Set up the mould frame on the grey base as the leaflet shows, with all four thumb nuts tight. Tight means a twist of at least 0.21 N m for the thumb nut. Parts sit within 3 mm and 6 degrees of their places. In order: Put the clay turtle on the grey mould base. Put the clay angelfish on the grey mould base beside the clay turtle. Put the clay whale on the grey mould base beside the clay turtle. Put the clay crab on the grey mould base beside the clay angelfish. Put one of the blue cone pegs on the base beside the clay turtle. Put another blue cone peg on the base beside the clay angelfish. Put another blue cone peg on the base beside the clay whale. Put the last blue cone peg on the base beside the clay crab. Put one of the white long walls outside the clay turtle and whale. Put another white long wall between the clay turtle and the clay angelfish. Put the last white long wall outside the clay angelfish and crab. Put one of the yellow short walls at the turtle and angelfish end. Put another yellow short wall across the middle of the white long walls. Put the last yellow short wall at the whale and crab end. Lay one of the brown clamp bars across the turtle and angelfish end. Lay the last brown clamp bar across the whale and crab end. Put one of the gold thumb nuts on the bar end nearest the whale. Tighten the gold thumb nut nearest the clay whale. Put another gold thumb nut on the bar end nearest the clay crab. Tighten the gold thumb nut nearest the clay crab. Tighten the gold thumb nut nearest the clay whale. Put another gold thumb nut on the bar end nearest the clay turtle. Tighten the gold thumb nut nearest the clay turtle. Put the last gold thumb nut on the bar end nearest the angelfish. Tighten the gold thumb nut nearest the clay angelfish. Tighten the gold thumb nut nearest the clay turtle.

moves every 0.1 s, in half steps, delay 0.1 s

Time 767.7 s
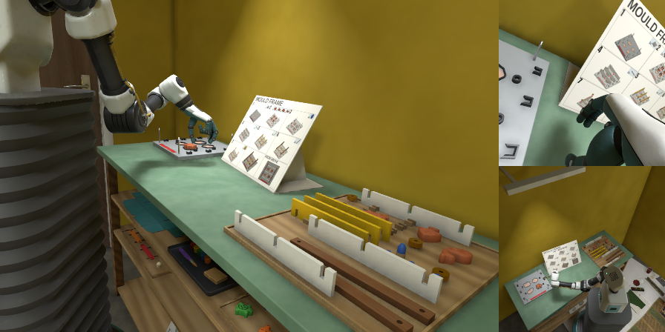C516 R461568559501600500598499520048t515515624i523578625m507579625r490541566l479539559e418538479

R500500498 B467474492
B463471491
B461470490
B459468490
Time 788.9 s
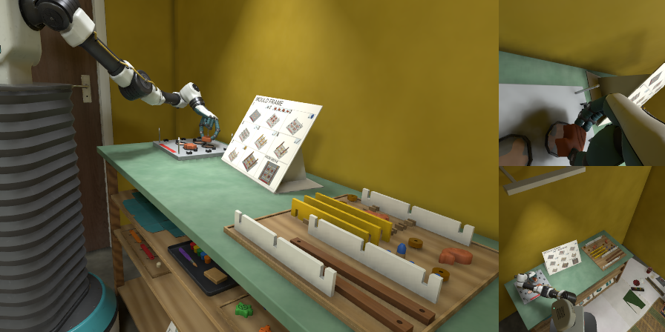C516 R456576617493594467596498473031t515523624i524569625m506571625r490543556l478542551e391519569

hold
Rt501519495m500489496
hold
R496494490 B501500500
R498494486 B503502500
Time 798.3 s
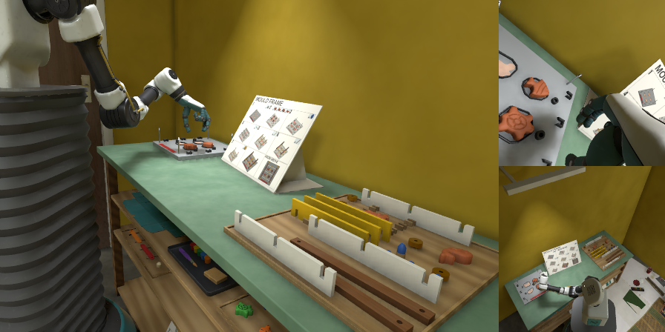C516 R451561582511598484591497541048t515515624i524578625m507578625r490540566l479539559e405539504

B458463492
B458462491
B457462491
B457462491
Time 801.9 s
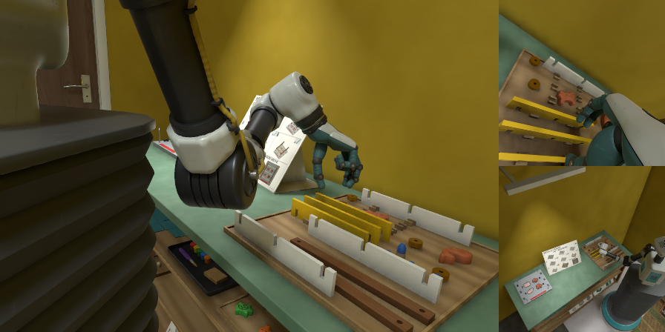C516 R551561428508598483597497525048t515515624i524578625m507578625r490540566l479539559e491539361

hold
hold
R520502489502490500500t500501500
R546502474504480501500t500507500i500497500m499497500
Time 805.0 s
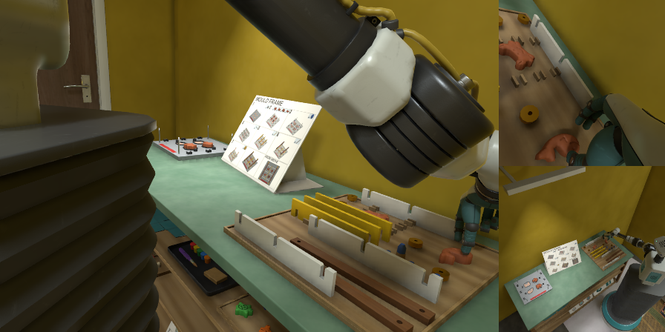C516 R611580400500600500547500588039t515519624i524574626m507575625r490540566l479539559e539515330

R486524488
R493520495
R498514500
R498506500
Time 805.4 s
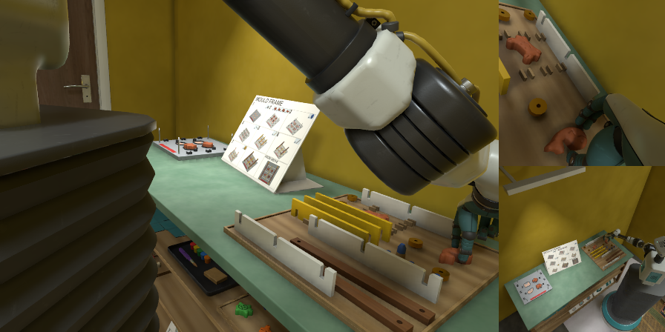C516 R609584398500600500546500589039t515519624i524574626m507575625r490540566l479539559e538516329

hold
hold
Rt500505500i500495500m500495500
hold
Ri500494500m500495500
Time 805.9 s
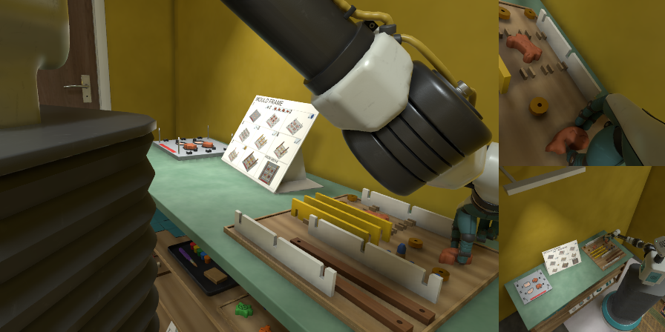C516 R609585398500600500546500589032t515523624i524570626m507571625r490540566l479539559e538516329

Rt500503500i500494500m500495500
Rt500503500i500494500m500495500
Rt500504500i500494500m500495500
Rt500503499i500498499m500499499r500500499
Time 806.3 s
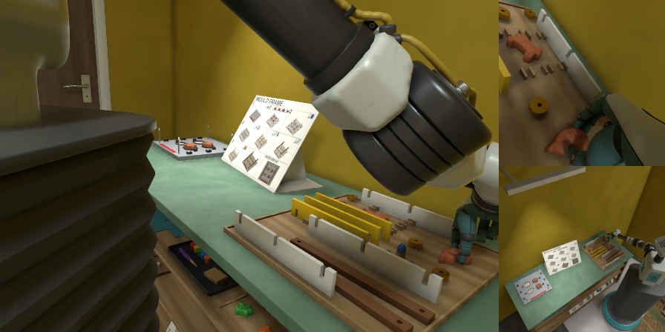C516 R609584398500600500546500589026t515524625i524565626m507566626r490540566l479539559e538516329

Rt501510497i499496498m499497498r500500497l500500498
Rt501517495i499493497m499494497
Rt501517496r500500497l501500497
Ri499491498m500493498r500500497
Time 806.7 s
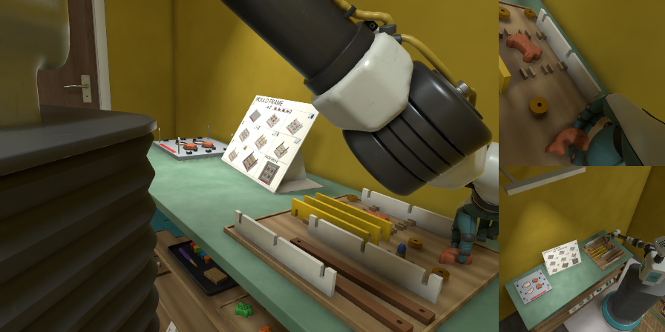C516 R609585398500600500546500589024t515526624i524565625m506567625r490540563l479540556e538516329

R498496500l501501498
R498476500r500500497l500500498
R500448500m500492497l500500498
R498420500r500501497l500500498
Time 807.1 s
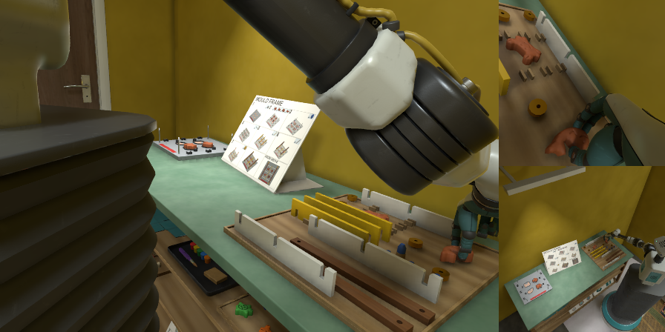C516 R609580398500600500546500589024t515526624i524565626m506566625r490540560l479540554e539514326

R494404501500496500500
R473406510500486500500t502516496r500501497l500501498
R452420518500474502500
R433450525500466502500
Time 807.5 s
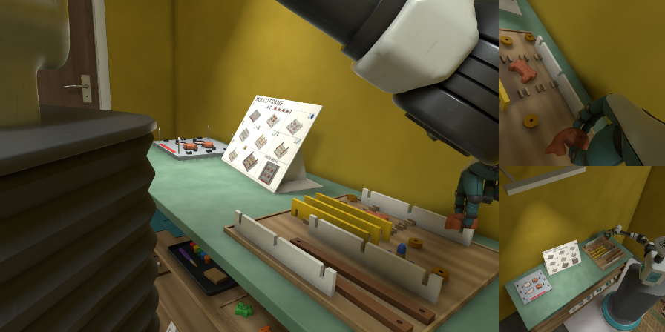C516 R603561400500600500535500594024t515526624i524564626m507566625r490541557l478541552e545502316

R428472528500460502500r500501499l500501499
R426492528500460502500
R428498530500458500500
R426502530500458500500
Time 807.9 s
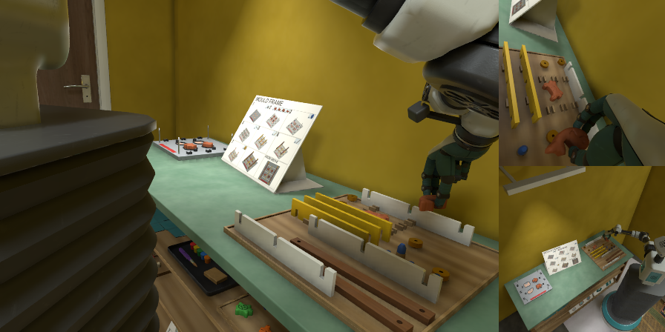C516 R591559405500600500512500599024t515526624i524564626m507566625r490542556l478542551e547499314

R426500530502460502500
R426498530502460502500
R428500528500460500500
R428500530500460500500
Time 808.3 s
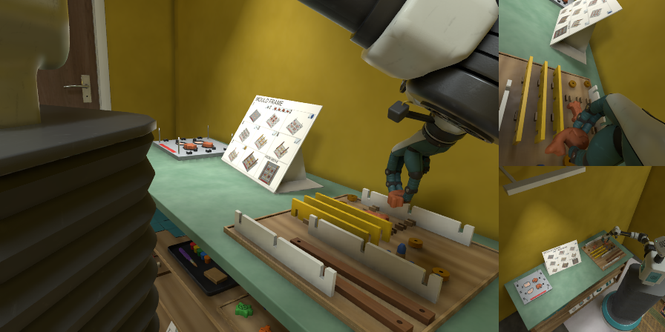C516 R576558411500600501484500599024t515526624i524564626m507566625r490542556l478542551e545504317

R430502528500462500500
R441502524500468500500
R454500518500476500500
R475500510500486500500
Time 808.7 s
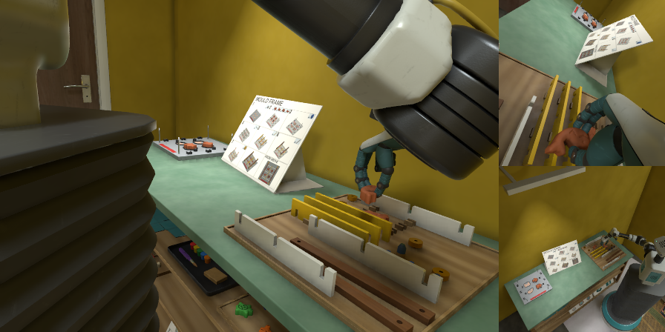C516 R564559416500600501461500592024t515526624i524564626m507566625r490542556l478542551e541510323

hold
hold
R498500500500500502500
hold
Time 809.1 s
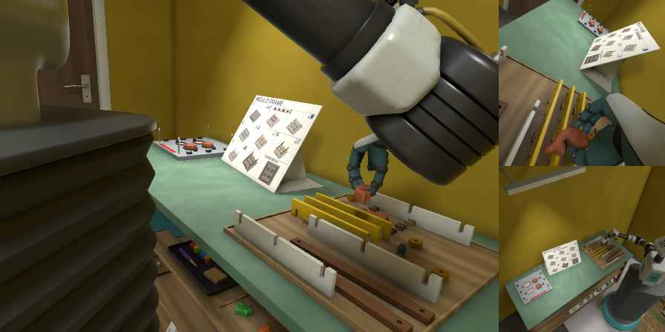C516 R563559416500600501460499591024t515526624i524564626m507566625r490542556l478542551e541511323

hold
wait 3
B503503502
B509508505
B517515508
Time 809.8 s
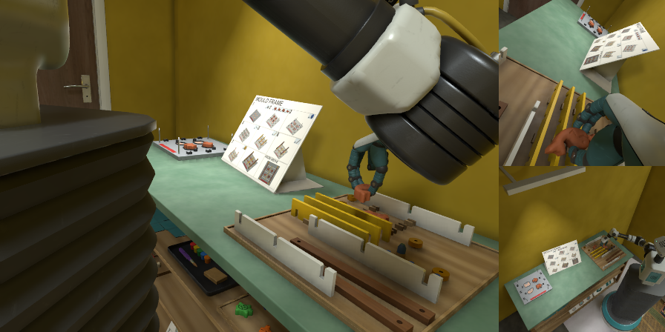C516 R563559417499600501459499591024t515526624i524564626m507566625r490542556l478542551e540511326

R497502505498500498500 B524521511
R497502505 B531527515
B536532518
B541537520
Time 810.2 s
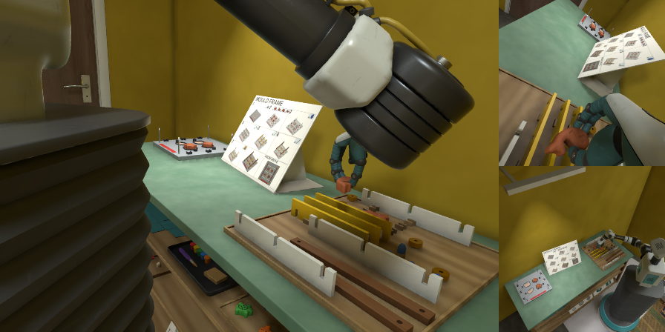C516 R554558435500600500456500590024t515526624i524564626m507566625r490542556l478542551e533511345

B544541522
B548543523
B550546525
B551547525
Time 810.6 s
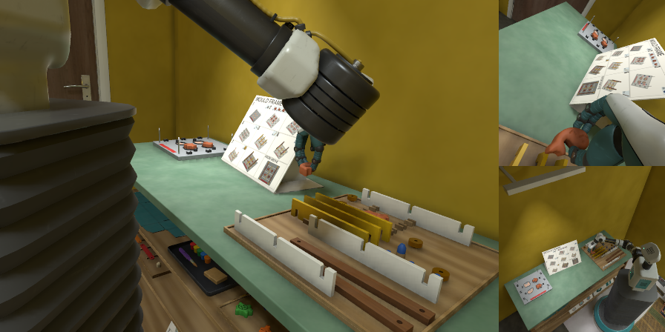C516 R533559469500600500450500586024t515526624i524564626m507566625r490542556l478542551e520511375

B552548526
B552547526
Rt503516496i498491497m500493498r499501500 B551546526
B547543524
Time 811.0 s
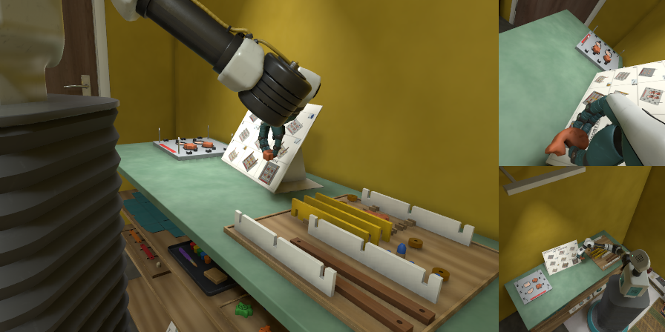C516 R509559503500600500443500582024t515526624i524564626m507566625r490542556l478542551e504511407

B544540522
B540536519
B535531517
B528525514
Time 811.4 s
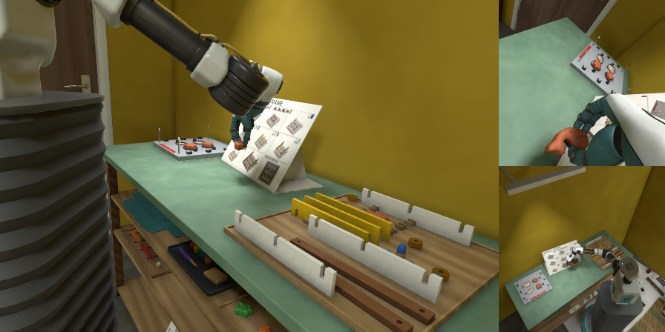C516 R491559525500600500439500579024t516526624i524564625m507566625r489543556l478542551e489511431

B522519511
B515513507
B508507504
B504503502
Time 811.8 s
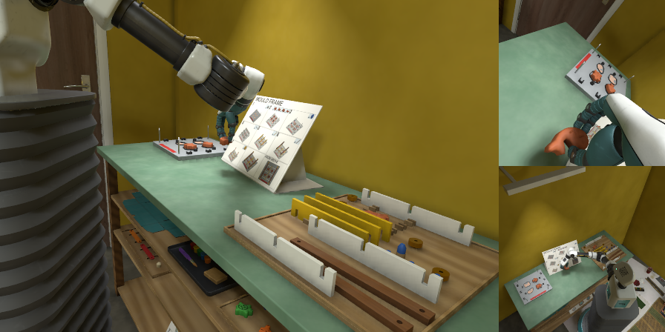C516 R481559536500600500437500578024t516526624i524564625m507566625r489543556l478542551e483511441

B506503502
B512506504
B519510507
B525513510
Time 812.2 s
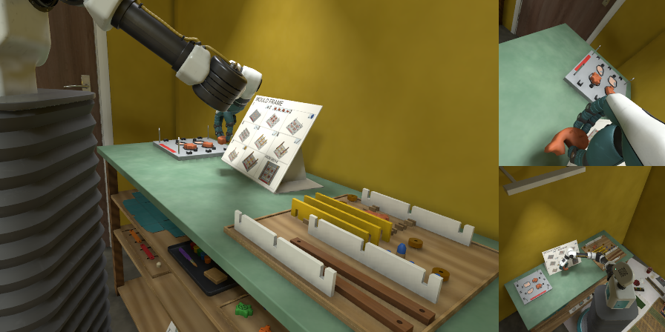C516 R479558540500600500436500577024t516526624i524564625m507566625r489543556l478542551e481511447

B530516512
B535519514
Rt501516496 B540521516
B544523518
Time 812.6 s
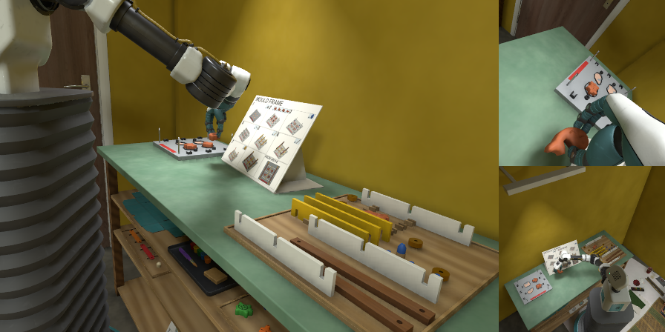C516 R467558557500600500434500575024t516526624i524564625m507566625r489543556l478542551e472511465

B548525519
B551527520
B552528521
B554530522
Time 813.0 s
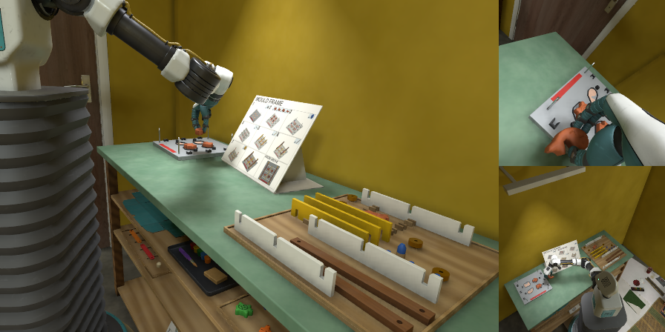C516 R448559582500600500430500571024t516526624i524564625m507566625r489543556l478542551e459511491

B554529521
B553529521
B552528521
B551527521
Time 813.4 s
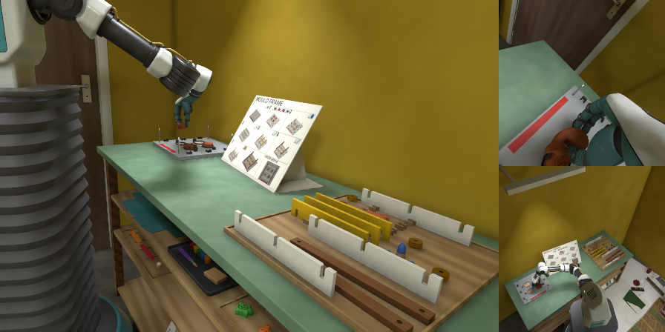C516 R426559609500600500425500567024t516526624i524564625m507566625r489543556l478542551e444510517

B549525519
B545524518
B542522516
B537519515
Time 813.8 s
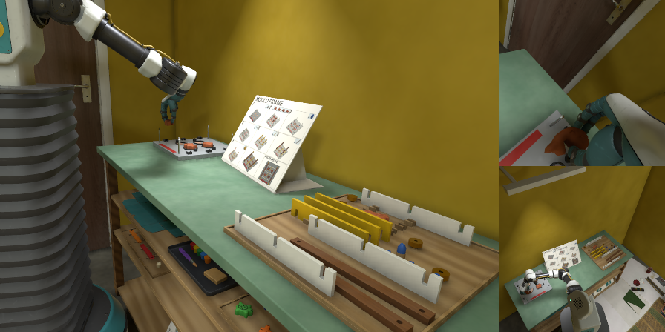C516 R406560633500600499422500562024t516526624i524564625m507566625r489543556l478542551e429509539

B531517513
B526514511
B520511508
R505498495 B514508505
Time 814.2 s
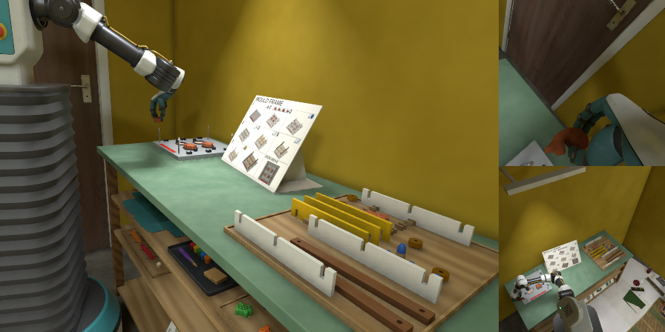C516 R392559645500600500419500559024t516526624i524564625m507566625r489543556l478542551e421509552

B508504503
hold
R503496491
hold
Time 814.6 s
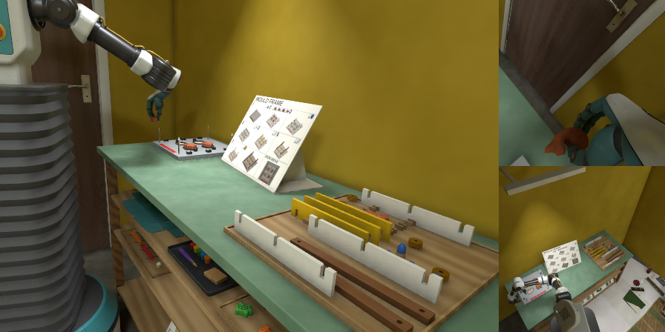C516 R389559648500600500419500559024t516526624i524564625m507566625r489543556l478542551e419508554

Rt500516496
hold
hold
hold
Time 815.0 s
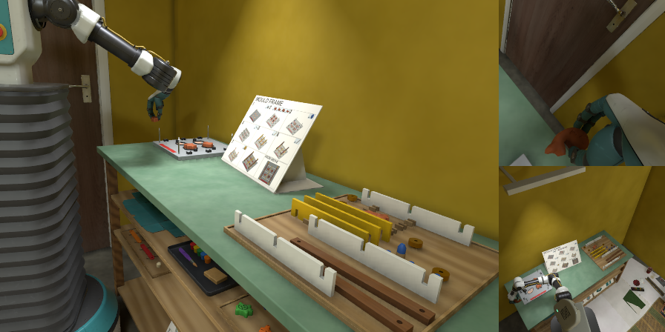C516 R389559648500600500419500559024t515526624i524564625m507566625r489543556l478542551e419509554

hold
R510496486500490500500
R523496478500480500500
R538496470500470500500
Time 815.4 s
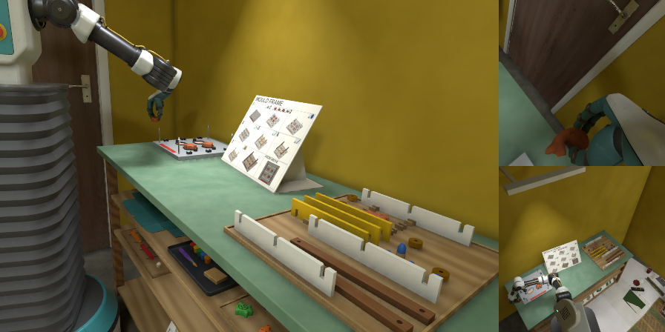C516 R391559646500600499415500553024t515526624i524564625m507566625r489543556l478542551e420507554

R545496464500464500500
R548496462500460500500
R547494464502460500500
R547494464502462500500t502516496
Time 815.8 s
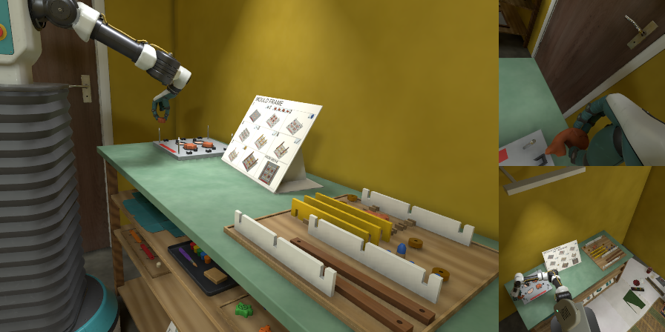C516 R401559640500600500404500527024t515526624i524564625m507566625r489543556l478542551e423501555

R545494462500462500500
R546496460500460500500
R546498460500460500500
R547506462500460498500
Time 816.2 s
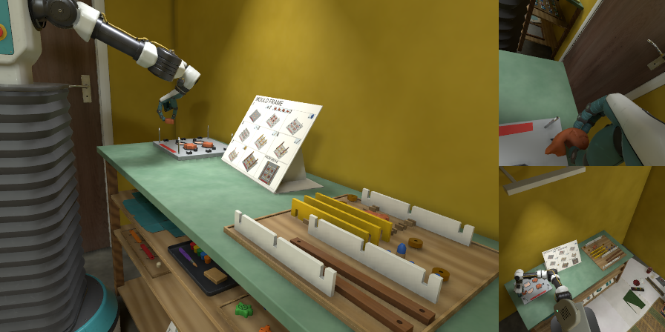C516 R409559634499600500400499503024t515526624i524564625m507566625r489543556l478542551e423499557

R545518462500460498500
R541546465500464498500
R532570471500472500500
R517574479500482500500
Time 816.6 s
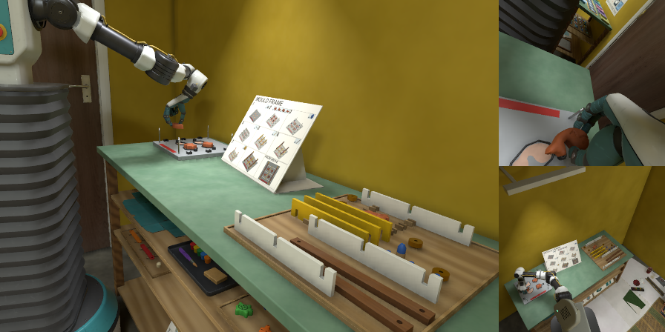C516 R418567629499600500402499479024t515526624i524564625m507566625r489543556l478542551e417505561

R504560487
R498532490t503517496i498492498
hold
hold
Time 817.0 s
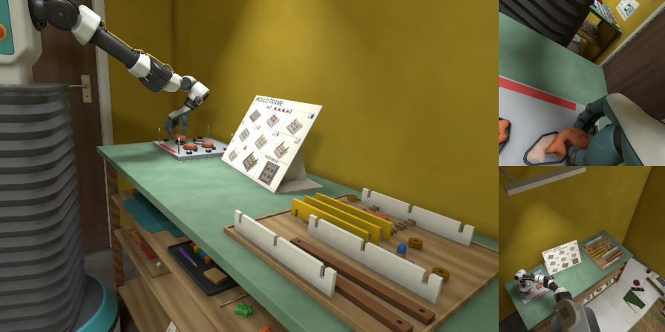C516 R419576628499600500403499475024t516526624i523565626m507566625r489543556l478542551e412510564

hold
hold
R497496494
R499498492
R508504485500498500500
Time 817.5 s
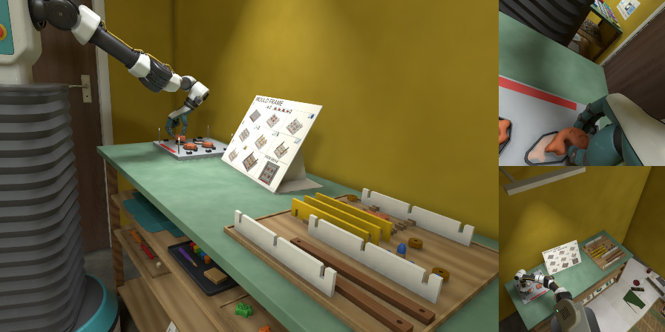C516 R419576628499600500403499475024t516526624i523565626m507566625r489543556l478542551e412510565

R517508477500496500500
R515512479500496500500t501516495i499491497
R510512484
R500512490
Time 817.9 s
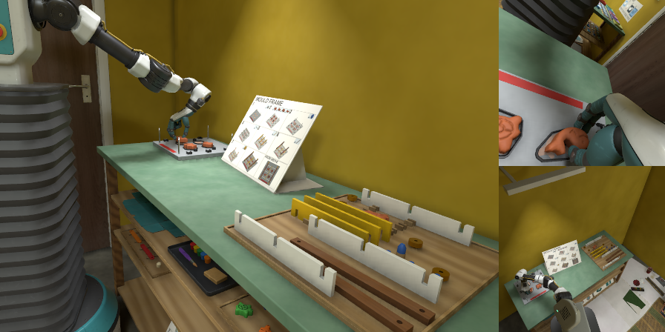C516 R422579626499600500404499473024t516526624i523565625m507566625r489543556l478542551e411510566

R496510490
R494504491
R494498491
hold
